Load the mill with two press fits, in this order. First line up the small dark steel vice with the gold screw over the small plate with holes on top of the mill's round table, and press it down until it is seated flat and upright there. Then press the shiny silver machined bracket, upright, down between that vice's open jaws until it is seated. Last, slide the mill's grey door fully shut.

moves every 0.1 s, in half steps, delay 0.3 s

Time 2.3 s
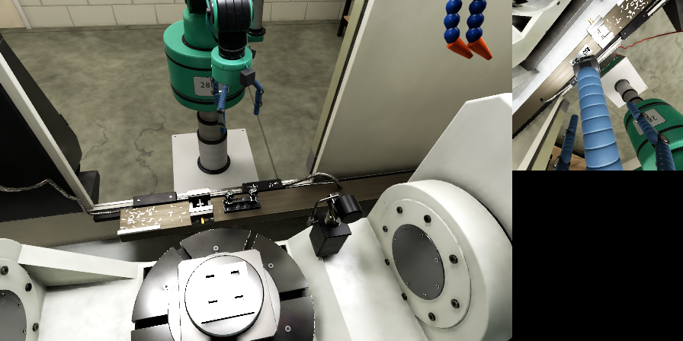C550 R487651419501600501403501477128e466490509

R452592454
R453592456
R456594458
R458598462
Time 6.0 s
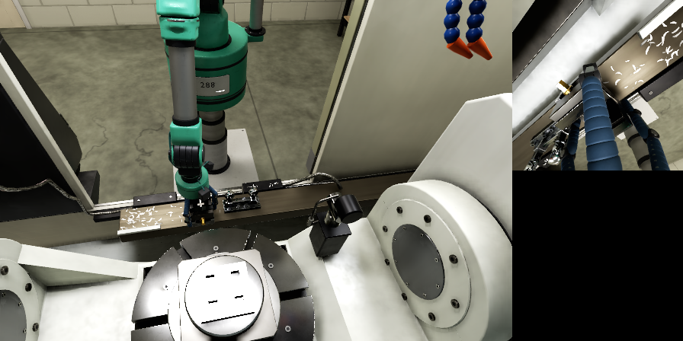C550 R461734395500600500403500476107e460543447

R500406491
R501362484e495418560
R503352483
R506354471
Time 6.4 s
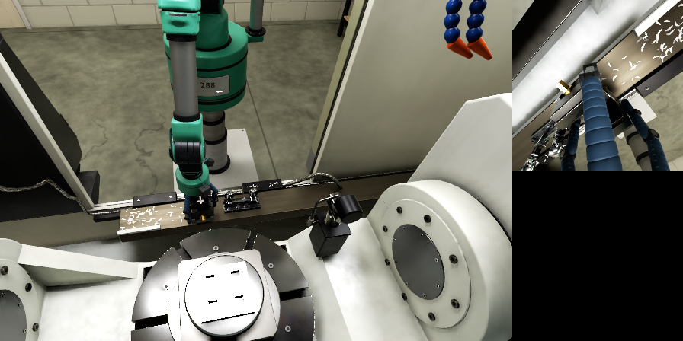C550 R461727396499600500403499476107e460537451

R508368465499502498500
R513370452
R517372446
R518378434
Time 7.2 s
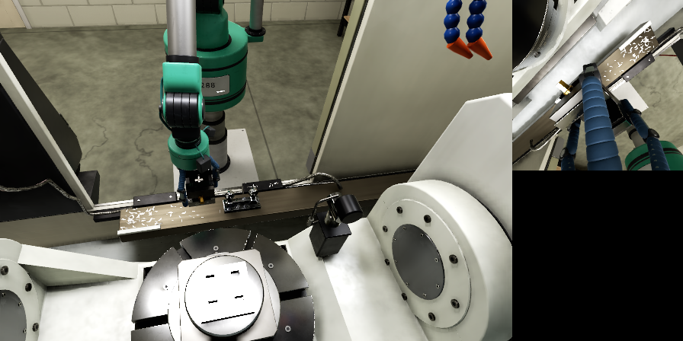C550 R466681381499600501403499477107e462513467

R530402409498502496500
R530404407
R530406407
R530410407
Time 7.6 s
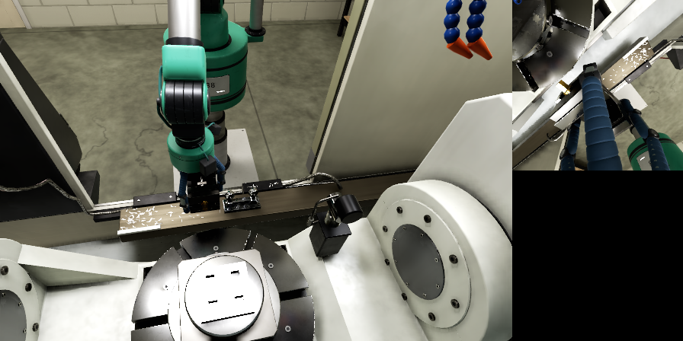C550 R471666366498600501403499478107e464512465

R530418404
R530430398497502497500
R531442395
R534454392
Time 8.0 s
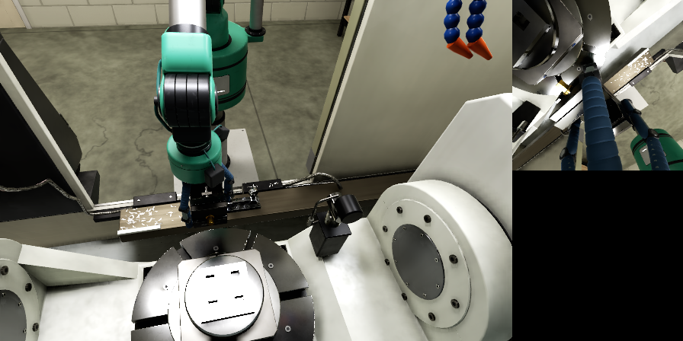C550 R478649344499600501402499478107e467515456

R534466389
R533476390
R530484393
R525498411
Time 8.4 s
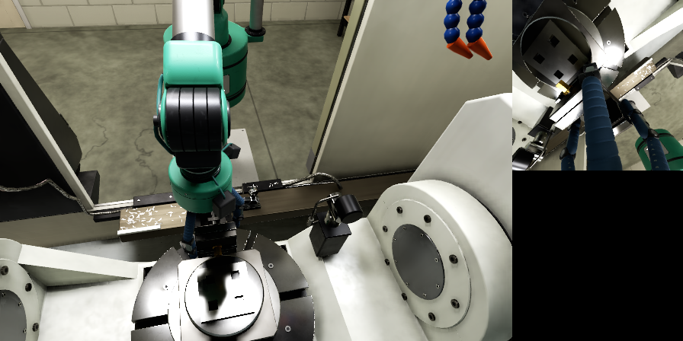C550 R484642322499600501402499479107e470528441

R519512436
R510520464
R502514486
R499498498
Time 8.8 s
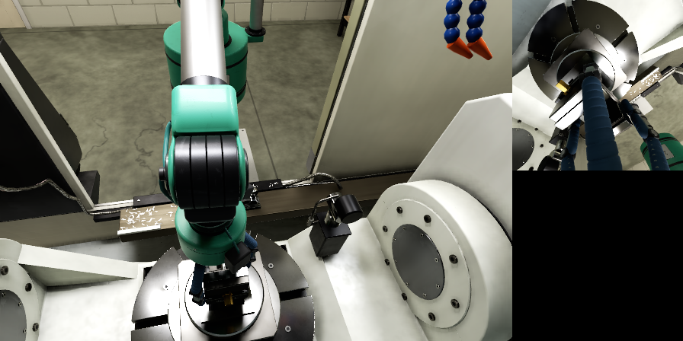C550 R490645303499600501402499479107e474547427

hold
hold
hold
R499482503500500496500
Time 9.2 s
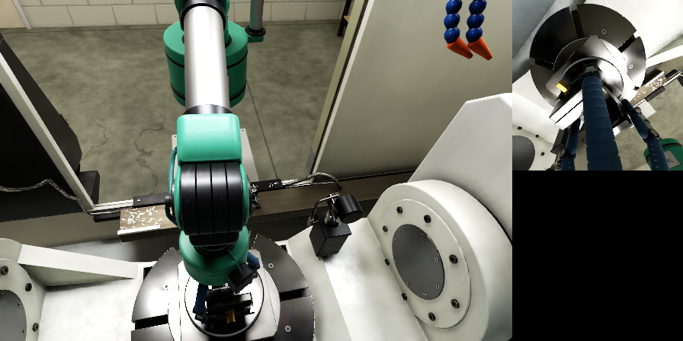C550 R490650301499600500402499479107e474550425

Re497518503
Re497524503
Re500520504
R500480504
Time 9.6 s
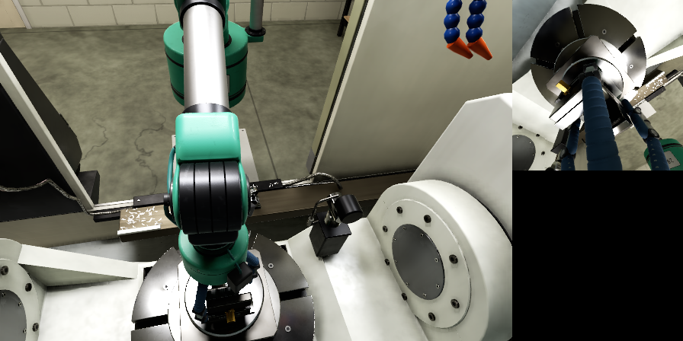C550 R490650301499600500402499479107e474550425

R498484505500498496500
R497488503
R497490503
R499490503
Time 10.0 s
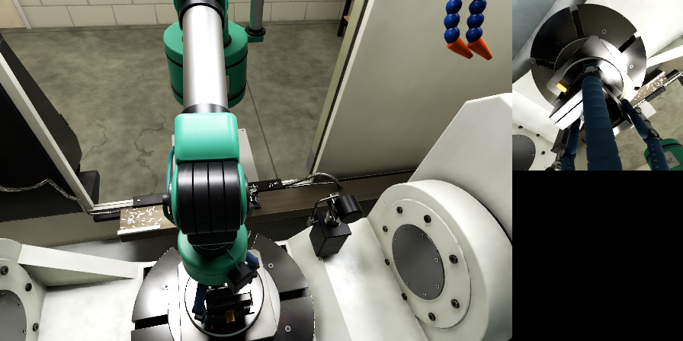C550 R490650301500600500402500478107e474550425

R500490504
R499494503
R499498503
R499500503
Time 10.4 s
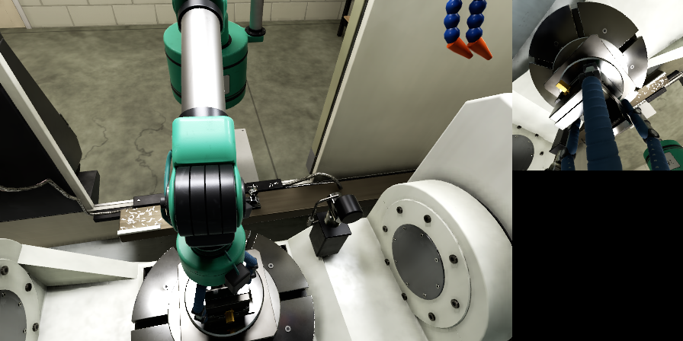C550 R490652301500600500402500478107e473551425

R497500503
R500504504
R499512507
R499518507
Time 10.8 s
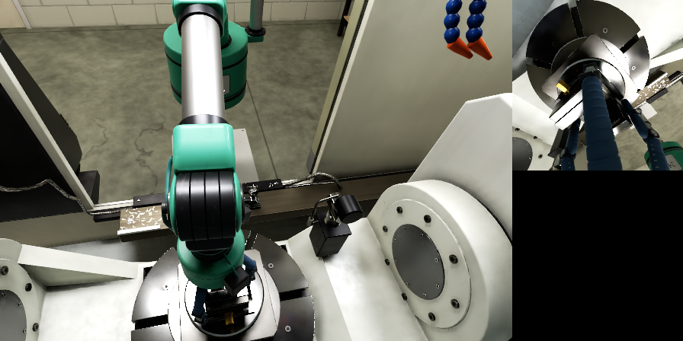C550 R490655301500600500402500478107e473552425

R499520507
Re499530503
Re500524504
Re503522505
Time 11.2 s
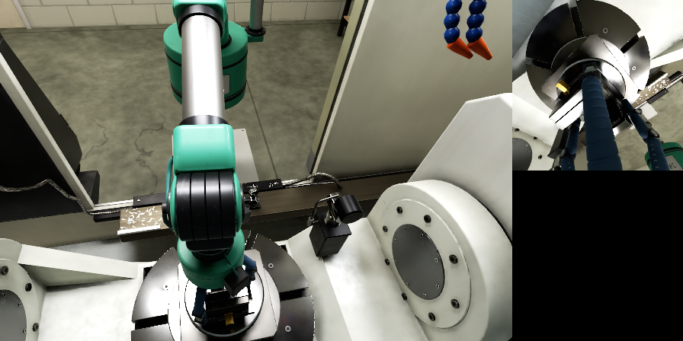C550 R490656301500600499402500478107e473553424

Re502520504
Re501518502
Re503522501
Re500518500
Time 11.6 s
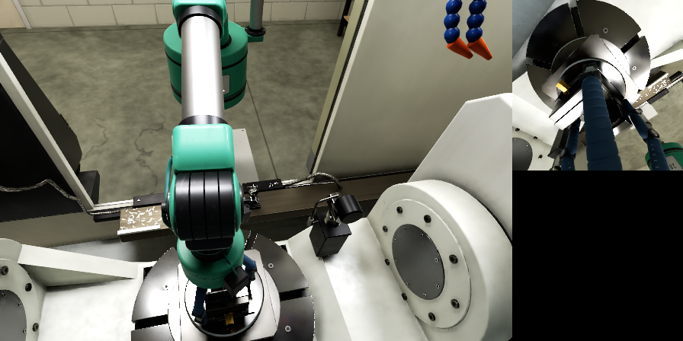C550 R490656301501600499402501478107e473553425

Re503516501
R498528505501500502521
R500516504
R499508503
Re502518499
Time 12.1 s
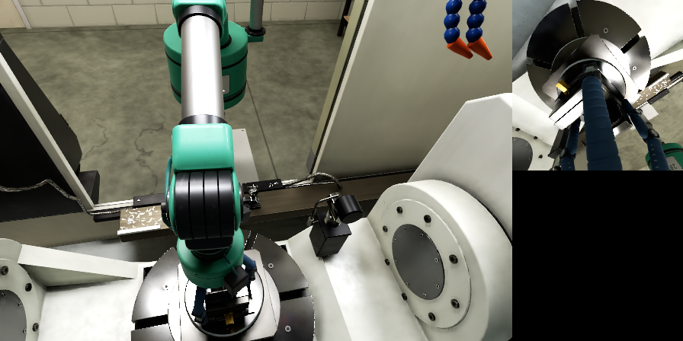C550 R490656301501600499402501478107e473553425

R500494504
R500476504
R501448506
R500420509
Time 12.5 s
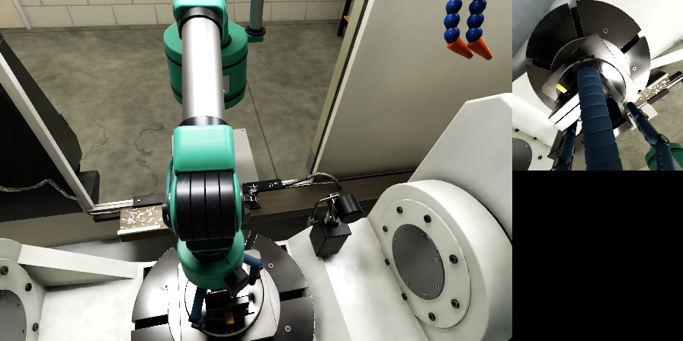C550 R490656301500600499402500478128e473554425

R502414528502494499500
R504436562502484499500
R509470591503474501500
R510498603501466502500
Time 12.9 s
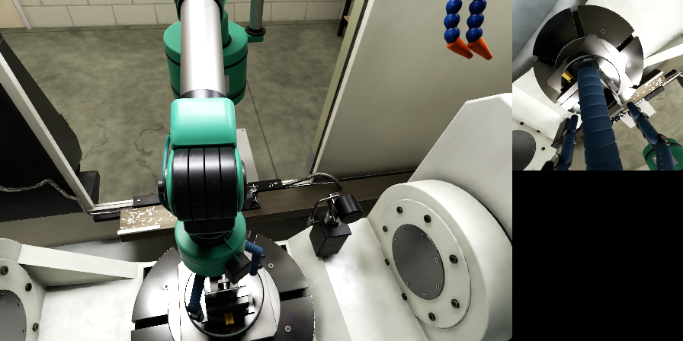C550 R490641304500600499403500477128e473546429

R511520605501462502500
R512530607502460499500
R514526606502460499492
R513528609504460500500
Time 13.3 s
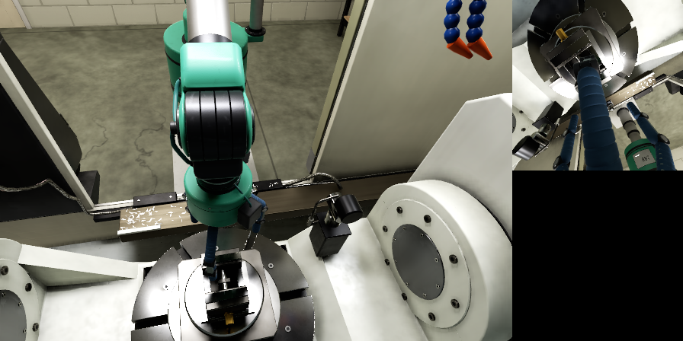C550 R491639320500600499409499459128e473531441

R514536610505460502486
R513526604503460501500
R511524605503460501487
R511530605504460500500
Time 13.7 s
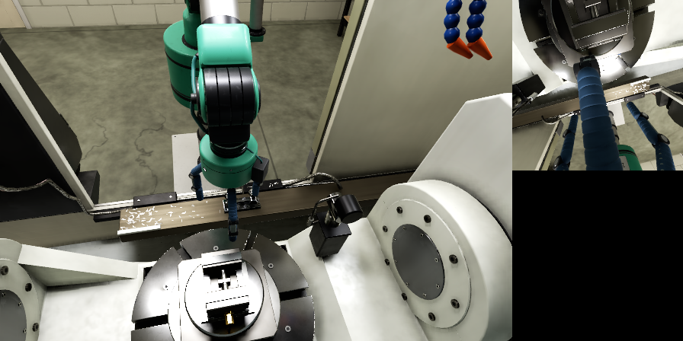C550 R494646345500600498427499431121e473516460

R510538601504460500494
R510544597503460501500
R511554594503460501494
R511564590502460499500
